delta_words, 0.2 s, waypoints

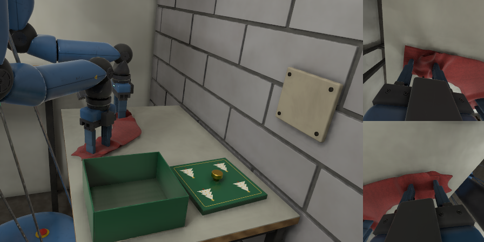R -199 420 765, 1 100 0, -51 0 -86, 50. L -192 419 1043, 0 100 0, 45 0 -89, 50. Base. Camera 437, 4 38 92, 99 -12 0

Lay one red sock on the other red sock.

R left 2 down 1 near 4 tipaway 0 open 7 L left 1 down 1 away 3 open 6
